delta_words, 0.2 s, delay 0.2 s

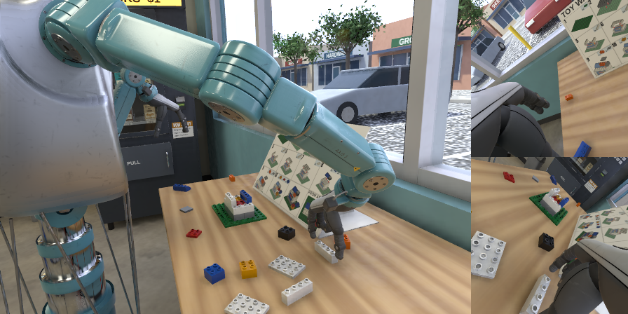R 177 352 590, 0 100 0, -34 0 94, 53, tips 16 1 124, 15 93 125, 6 44 74. L -235 142 1023, 0 100 0, -74 0 -68, 96, tips 15 12 123, 21 -106 124, 4 -106 125. Base. Camera 385, -2 24 97, 100 7 0

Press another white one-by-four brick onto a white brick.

R down 12 tipaway 0 open 1t500500500m500500500 L right 0 B500500500
